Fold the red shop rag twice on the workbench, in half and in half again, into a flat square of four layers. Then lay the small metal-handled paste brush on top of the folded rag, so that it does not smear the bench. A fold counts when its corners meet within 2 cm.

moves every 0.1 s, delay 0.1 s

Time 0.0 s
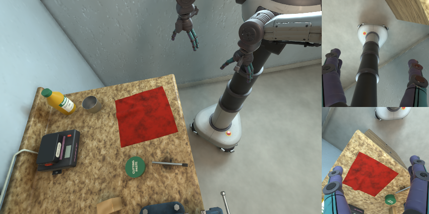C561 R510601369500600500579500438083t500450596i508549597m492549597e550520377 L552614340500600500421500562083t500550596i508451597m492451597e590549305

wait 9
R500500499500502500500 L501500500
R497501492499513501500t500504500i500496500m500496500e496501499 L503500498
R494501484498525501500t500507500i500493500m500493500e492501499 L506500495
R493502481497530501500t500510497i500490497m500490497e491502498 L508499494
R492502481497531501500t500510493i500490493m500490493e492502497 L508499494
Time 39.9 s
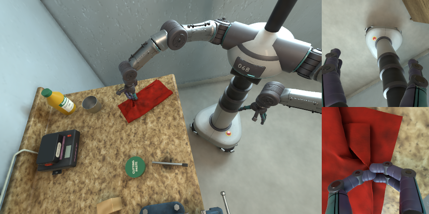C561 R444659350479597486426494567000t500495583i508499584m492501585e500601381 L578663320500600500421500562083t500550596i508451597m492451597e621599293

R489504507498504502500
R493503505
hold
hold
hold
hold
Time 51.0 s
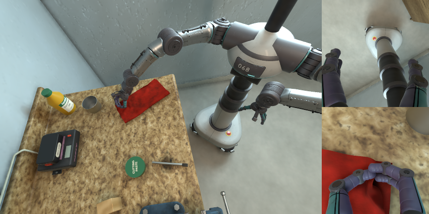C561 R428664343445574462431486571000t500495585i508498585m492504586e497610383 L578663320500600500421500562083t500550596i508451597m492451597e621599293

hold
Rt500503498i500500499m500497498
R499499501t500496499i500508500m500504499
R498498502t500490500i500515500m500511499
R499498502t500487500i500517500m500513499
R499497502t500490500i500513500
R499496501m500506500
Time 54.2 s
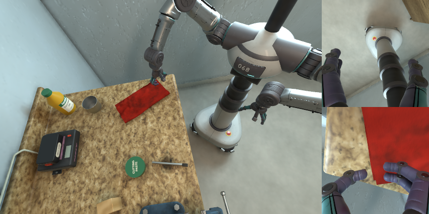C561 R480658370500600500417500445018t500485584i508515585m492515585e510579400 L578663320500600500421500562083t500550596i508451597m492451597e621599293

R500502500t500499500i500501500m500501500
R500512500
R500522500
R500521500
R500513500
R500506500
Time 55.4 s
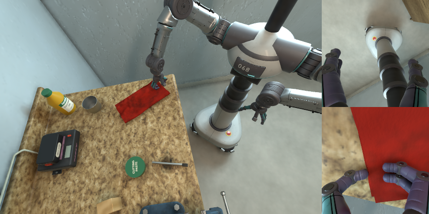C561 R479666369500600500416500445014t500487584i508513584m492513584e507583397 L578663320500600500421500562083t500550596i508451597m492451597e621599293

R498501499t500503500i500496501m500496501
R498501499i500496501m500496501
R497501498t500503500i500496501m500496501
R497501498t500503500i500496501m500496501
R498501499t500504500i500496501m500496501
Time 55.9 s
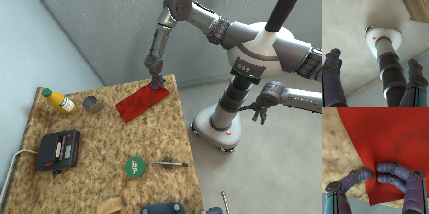C561 R478666368500600500417500445003t500491584i508506584m492506584e506584396 L578663320500600500421500562083t500550596i508451597m492451597e621599293

Rt500504500i500496501m500496501
R499502500t500500499i500495500m500495500
Ri500495500m500495500
Rt500503498i500499499m500499499
R501501501t500506497i500498499m500499499
R504497503t500509496i500497498m500497498
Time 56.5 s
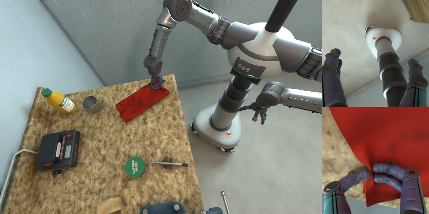C561 R477666368500600500417500445002t500489585i508503585m492502584e506584396 L578663320500600500421500562083t500550596i508451597m492451597e621599293

R507493505t500509495i500496497
R512491508t500508495i500495497m500495497
R514491509
R506488504
R495485497
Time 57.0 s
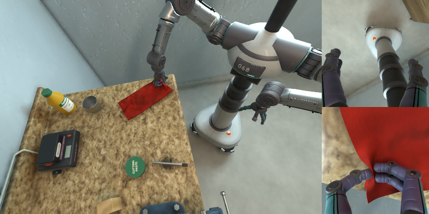C561 R482662372500600500416500445001t500492585i508504585m492504585e510579400 L578663320500600500421500562083t500550596i508451597m492451597e621599293

R488481492499500502500
R484478489498500504500
R481477488497500505500e500500502
R478479486497500506500e498502500
R474482483496500507500
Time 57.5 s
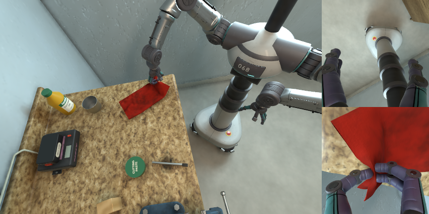C561 R475652367495600497417494445001t500492585i508504585m492504585e511578400 L578663320500600500421500562083t500550596i508451597m492451597e621599293

R471486481495500509500
R469494480494500511500
R468502479493500513500
R467509478492500515500
R469511480493500514500
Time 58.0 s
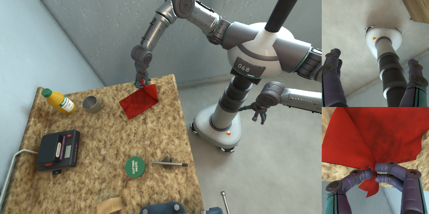C561 R459647356477596487419474447001t500492585i508504585m492504585e507583395 L578663320500600500421500562083t500550596i508451597m492451597e621599293

R482507488495500508500
R494503496498500503500
hold
hold
hold
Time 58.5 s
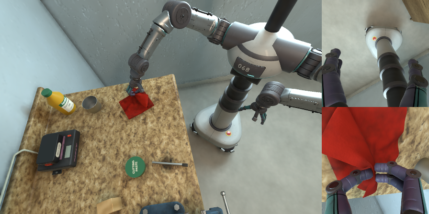C561 R450651350465591480424460449001t500492585i508504585m492504585e505587390 L578663320500600500421500562083t500550596i508451597m492451597e621599293

hold
R490506494499500502500
R480514487498500504500
R478517485497500504500
R480516486498500504500
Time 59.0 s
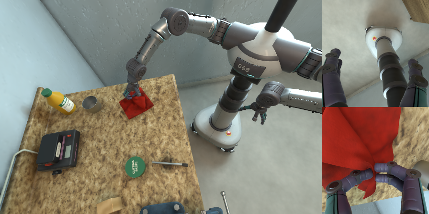C561 R444655346461589478426455450001t500492584i508504585m492504585e501595386 L578663320500600500421500562083t500550596i508451597m492451597e621599293

R482515488
R485514490
R491513495499500500500
R497511498
R499506500
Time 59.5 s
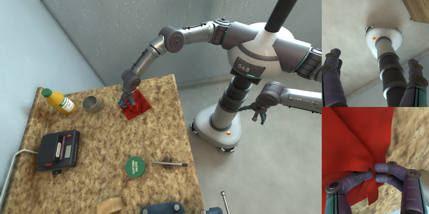C561 R437662341459588477427453451001t500492584i508504585m492504585e498606382 L578663320500600500421500562083t500550596i508451597m492451597e621599293

R500502500
hold
hold
hold
R499499499
R498498499t500503497i500499498m500499499
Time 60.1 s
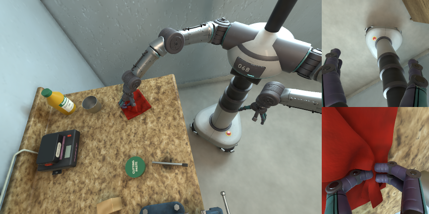C561 R437663341459588477427453451001t500492584i508504585m492504585e498608381 L578663320500600500421500562083t500550596i508451597m492451597e621599293

R497497498t500496499i500507500m500507500
R497496498t500491500i500512500m500513500
R498496499t500490500i500513500m500513500
R499495499i500508500m500509500
Rt500497500m500504500
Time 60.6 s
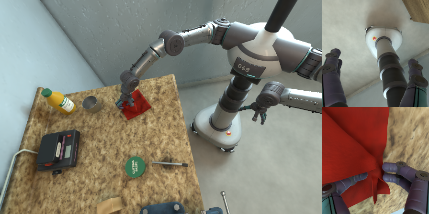C561 R436662340459588477427453451020t500484584i508515585m492515585e498609380 L578663320500600500421500562083t500550596i508451597m492451597e621599293

R500498500
hold
hold
hold
hold
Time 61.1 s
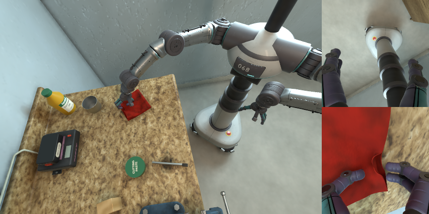C561 R436661340459588477427453451024t500482584i508517585m492517585e498609380 L578663320500600500421500562083t500550596i508451597m492451597e621599293

hold
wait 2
R502490501
R505481502
R512477502499503498500
R519476501497507496500
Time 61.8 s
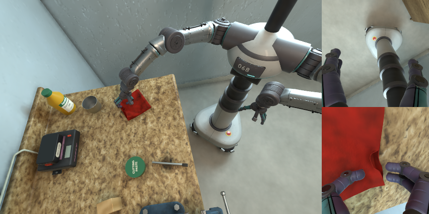C561 R437657341459588477427453451024t500482584i508517585m492517585e499605381 L578663320500600500421500562083t500550596i508451597m492451597e621599293

R528477500496512493500
R535479500495515492500
R539483499495514492500
R540487498495513492500
R541490497495513492500
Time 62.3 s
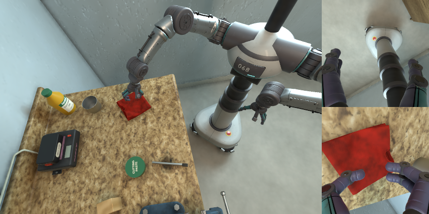C561 R453646341465591478413460472024t500482584i508517585m492517585e507587384 L578663320500600500421500562083t500550596i508451597m492451597e621599293

R539493497495512493500
R524496498497508496500
R508499500
hold
hold
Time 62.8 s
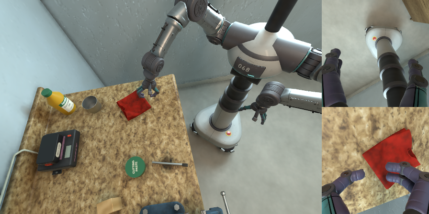C561 R468642340470593477406467490024t500482584i508517585m492517585e516578385 L578663320500600500421500562083t500550596i508451597m492451597e621599293

R486503495494511499500
R472506491489523499500
R467509490487527499500
R468510490486527499500
R468513490485527498500
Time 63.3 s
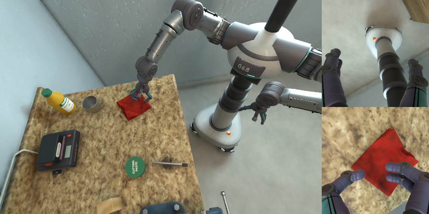C561 R458645337465590474407469520024t500482584i508517585m492517585e512584380 L578663320500600500421500562083t500550596i508451597m492451597e621599293

R467516490484526498500
R468519490484525498500
R472520492486523498500
R483521495491515499500
R493520498
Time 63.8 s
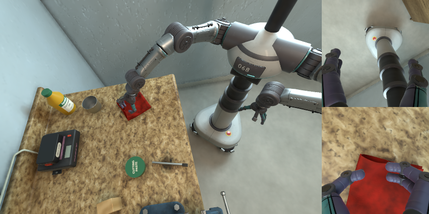C561 R441654331455584469428486568024t500482584i508517585m492517585e504601374 L578663320500600500421500562083t500550596i508451597m492451597e621599293

R498518500
R500515500
R500512500
R500509500
R500505500
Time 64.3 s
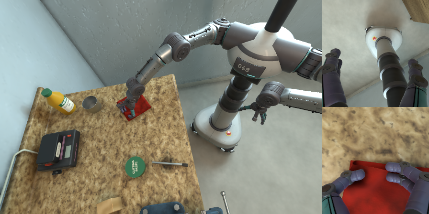C561 R439663330453583469431488571024t500482584i508517585m492517585e503609372 L578663320500600500421500562083t500550596i508451597m492451597e621599293

hold
hold
hold
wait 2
R501496500m500500501
R501490501
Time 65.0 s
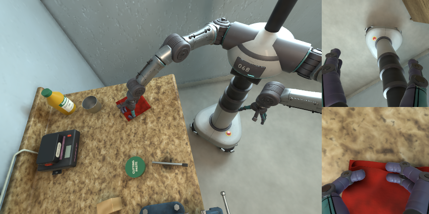C561 R439664330453583469431488571023t500482584i508517585m492517584e503609372 L578663320500600500421500562083t500550596i508451597m492451597e621599293

R502484501
R504479501
R510476498
R517476494
R527480486
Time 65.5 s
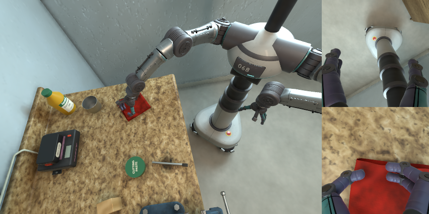C561 R441656330453583469431488571024t500482584i508517585m492518585e505602373 L578663320500600500421500562083t500550596i508451597m492451597e621599293

R534485478e523479489
R537488475
R538488474
R538488474
R535489477
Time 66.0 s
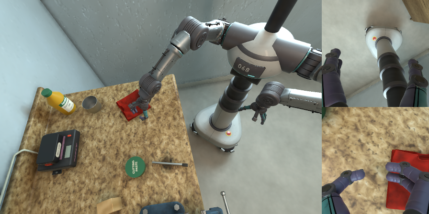C561 R459647319453583469431488571024t500482584i508517585m492518585e518591366 L578663320500600500421500562083t500550596i508451597m492451597e621599293

R521493486
R507498495
hold
hold
R506502488498498501500t500498500i500502500m500501499
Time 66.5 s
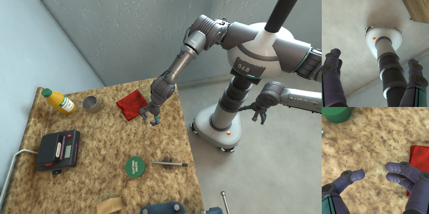C561 R469644313453583469431488571024t500482584i508517585m492518585e526589363 L578663320500600500421500562083t500550596i508451597m492451597e621599293

R512504476495496502500t500495500i500505500m500505499
R514505472494496503500t500492501i500509500m500508500
R514505472495496503500t500490500i500510501m500510501
R514506472495495502500t500489503i500512504m500512504
R513506473494495502500t500488507i500512507m500510506
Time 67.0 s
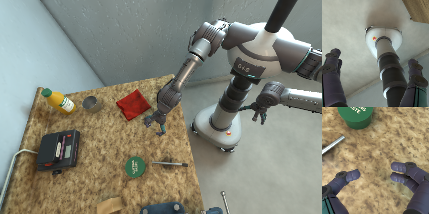C561 R475647299452578459427491567041t500473585i508526585m492526586e529594357 L578663320500600500421500562083t500550596i508451597m492451597e621599293

R512507476495497502500t500489509i500512509m500512509
R510507480497498502500t500488508i500511508m500512508
R509507482497498501500t500489505i500508505m500509506
R509508482497497501500t500491502i500509502m500510502
R508508483497497501500t500494501m500506501
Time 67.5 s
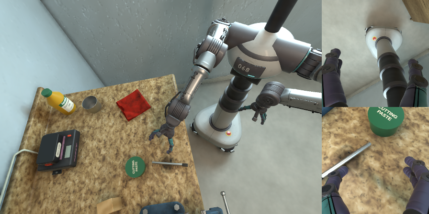C561 R481650288453573451423493564075t500456595i508543596m492543596e531601353 L578663320500600500421500562083t500550596i508451597m492451597e621599293

R508508483497498502500
R509509483498498502500
R508508484498498501500
R505505490
hold
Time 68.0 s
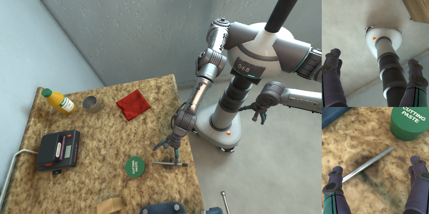C561 R486655279453570446421494561083t500450596i508549596m492549597e532611349 L578663320500600500421500562083t500550596i508451597m492451597e621599293

hold
hold
R500509500
R500518500
R500516501
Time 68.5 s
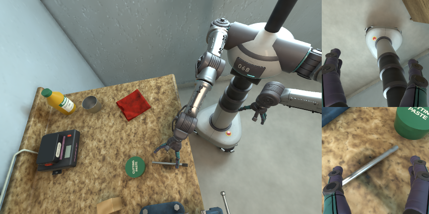C561 R486658278453570445421494561083t500450596i508549596m492549597e531614349 L578663320500600500421500562083t500550596i508451597m492451597e621599293

R500510502
R501505506
R502502510501500499500
R502500513
R501500514501500499500
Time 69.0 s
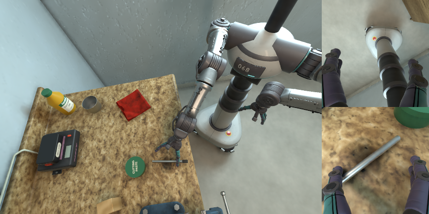C561 R486662281454570446421495561083t500450596i508549596m492549597e532613349 L578663320500600500421500562083t500550596i508451597m492451597e621599293

R500499515502500498500
R498499517503500498500
R497500516502500498500
R496500515502500498500
R495499514502500498500
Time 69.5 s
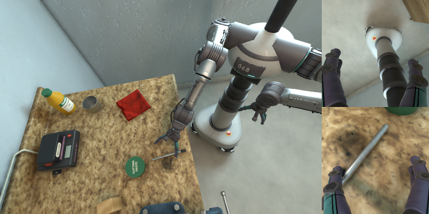C561 R485662290457574449420495560083t500450596i508549596m492549597e531603352 L578663320500600500421500562083t500550596i508451597m492451597e621599293

R495499513
R497500508501500500500
hold
hold
R501496499t500502500i500497500m500498500
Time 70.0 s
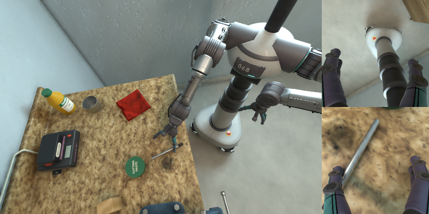C561 R484662294457575450420495560083t500450596i508549596m492549597e530600353 L578663320500600500421500562083t500550596i508451597m492451597e621599293

R501492498t500505500i500494500m500495500
R502490497t500508499i500491498m500492499
R502490496t500510496i500490495m500490496
R501491495t500510492i500489492m500490492
R501493494501501501500t500509491i500489491m500489490
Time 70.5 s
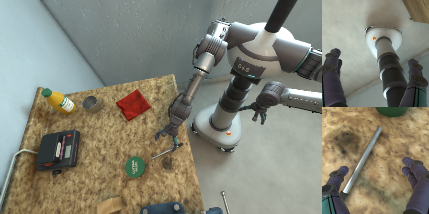C561 R485658292457575450420495560066t500460594i508537594m492538595e531599354 L578663320500600500421500562083t500550596i508451597m492451597e621599293

R501495492502502503500t500508491i500490492m500490491
R501497491503503504500t500509494i500490495m500490494
R501499491503503503500t500510497i500490498m500490497
R501501491502502503500t500509499i500495499m500490499
R501503493501501502500t500509500i500495500m500495500
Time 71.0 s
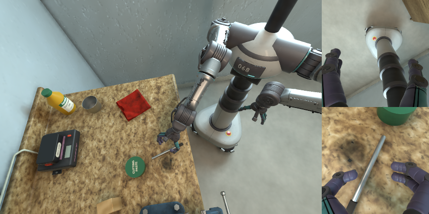C561 R485656287451575455424488563036t500475584i508522585m492522585e534604351 L578663320500600500421500562083t500550596i508451597m492451597e621599293

R501504495501501501500t500504500i500496500m500496500
R501505496501501501500t500501500e497509498
R501505496501501502500t500501500e497508499
R500502497t500502500
Rt500501499i500498499m500498499
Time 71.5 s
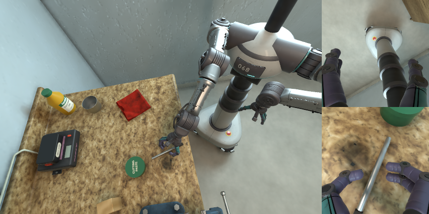C561 R485659285448574458425484564025t500480584i508517585m492517585e534609349 L578663320500600500421500562083t500550596i508451597m492451597e621599293

Rt500501500i500499500m500499500
Rt500501500
R500501501i500501500
R500509501
R500516501
R500514500
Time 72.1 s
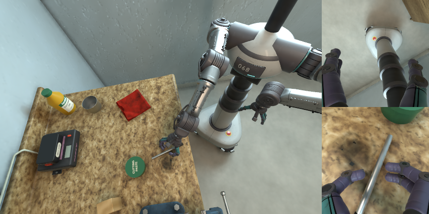C561 R485662285448574458425485564023t500482584i508517585m492516585e534611349 L578663320500600500421500562083t500550596i508451597m492451597e621599293

R500509500
R501505500
hold
R500502501
hold
Rm500500501
Rt500501500i500498500m500499500
R500501501500499500500t500504500i500495500m500495500
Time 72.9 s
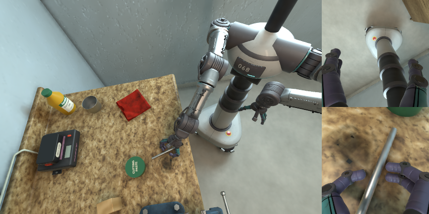C561 R485665285448574457425485564022t500483584i508517585m492516584e534614348 L578663320500600500421500562083t500550596i508451597m492451597e621599293

R500501500501498501500
R500501500503497502500t500504500i500495500
R500501500503496502500i500495500m500496500
R500501500504494503500t500502500i500495500m500496500
R500501501505493504500t500503500i500495500m500496500
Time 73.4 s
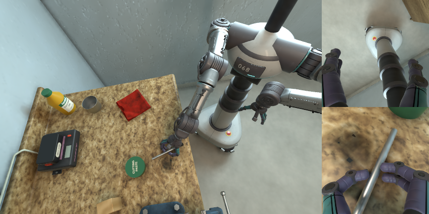C561 R485665285448574457422480560012t500487584i508511585m492512584e533614348 L578663320500600500421500562083t500550596i508451597m492451597e621599293

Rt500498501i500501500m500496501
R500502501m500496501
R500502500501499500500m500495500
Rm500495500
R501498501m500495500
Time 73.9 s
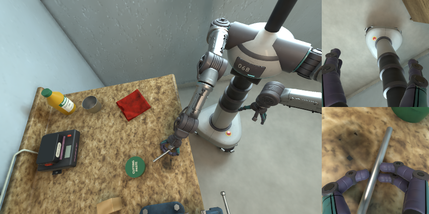C561 R485665285449574457420476554010t500487584i508511585m492507585e533613348 L578663320500600500421500562083t500550596i508451597m492451597e621599293

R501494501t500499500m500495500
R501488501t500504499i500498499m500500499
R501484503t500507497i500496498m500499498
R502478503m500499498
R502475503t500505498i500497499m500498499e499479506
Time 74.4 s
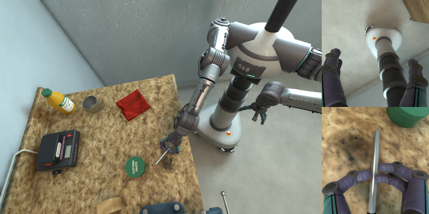C561 R486658286449574457419476554003t500491582i508508583m492503583e534607349 L578663320500600500421500562083t500550596i508451597m492451597e621599293

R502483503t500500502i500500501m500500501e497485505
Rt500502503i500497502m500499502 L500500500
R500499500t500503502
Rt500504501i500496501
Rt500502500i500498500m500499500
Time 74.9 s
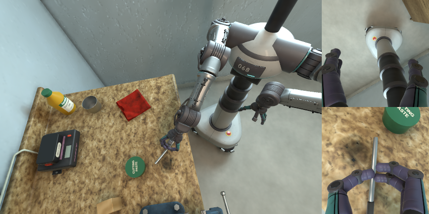C561 R486653286449574457419476554000t500494584i508505585m492502585e534603351 L578663320500600500421500562083t500550596i508451597m492451597e621599293

Rt500502498i500498498m500497498
Rt500505496i500496497m500495497
R500501500500500499500
R500503501501499497500t500499499i500502500m500502499
R500505502501499496500t500490502i500510502m500511501
R499507502501499495500t500486502i500514501m500515500
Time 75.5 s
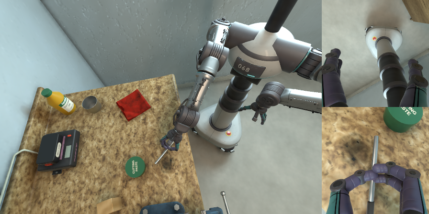C561 R486654286451576457418477553000t500496583i508503584m492502584e533604351 L578663320500600500421500562083t500550596i508451597m492451597e621599293

R499508502501499495500t500488502m500513501
R500507502501499495500
R500507502501499495500t500497500i500503500
R500507502501498495500
R500506501501498495500
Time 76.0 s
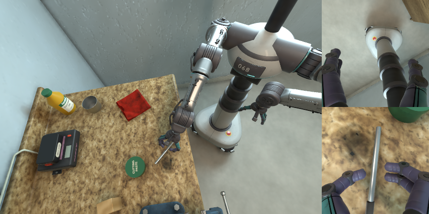C561 R486659288459581458416484551021t500483585i508516584m492516585e529606352 L578663320500600500421500562083t500550596i508451597m492451597e621599293

hold
R500501501
hold
hold
R500507500
R500514499
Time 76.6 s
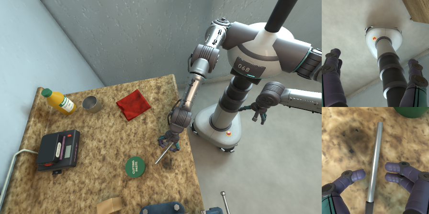C561 R486660288463583458414487550022t500483584i508516584m492516585e526608352 L578663320500600500421500562083t500550596i508451597m492451597e621599293

R500513500
R501509500
hold
R500501501
hold
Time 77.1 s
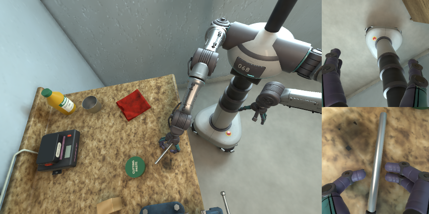C561 R486665287463583458414487550022t500483584i508516584m492516585e526610352 L578663320500600500421500562083t500550596i508451597m492451597e621599293

hold
Rt500502500i500499500m500498500
R500500500501498501500t500506500i500495500m500495500
R500500500502496502500
R500500500503495503500i500495500m500495500
R500500500503494503500t500502500i500495500m500495500
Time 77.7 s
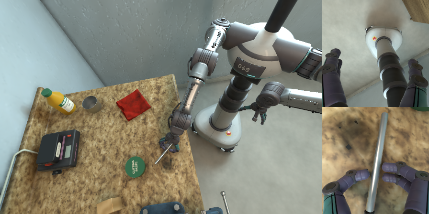C561 R486665288462583458412483545012t500488584i508512585m492512585e526610352 L578663320500600500421500562083t500550596i508451597m492451597e621599293

R501500500503493503500t500502500i500495500m500495500
Rt500502500i500495500m500495500
Ri500500501m500495500
Rt500498500i500501500m500495500
R500501501t500500499i500499499m500499500
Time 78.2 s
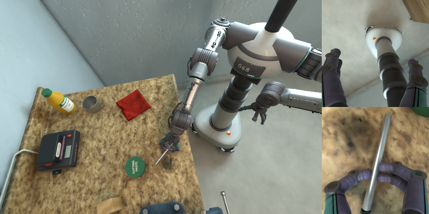C561 R486665288463583458410479539007t500489584i508509585m492506585e526610352 L578663320500600500421500562083t500550596i508451597m492451597e621599293

R500501505t500503498i500497498m500498499
R501500510t500506496i500495497m500498498
R502499514501500499500t500506497m500497499
R501499516502500499500i500496499
R501499518503500498500m500496498
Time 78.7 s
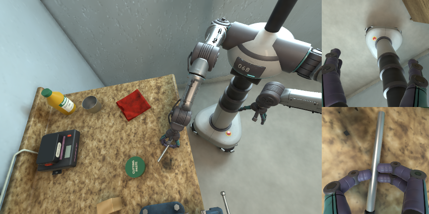C561 R487665292464584459410480539005t500490583i508507583m492506585e526605353 L578663320500600500421500562083t500550596i508451597m492451597e621599293

R502499520503500497500t500503499i500498500m500497498
R502499521504500496500
R502500521504500496500
R502500521504500497500
R502500519504500497500
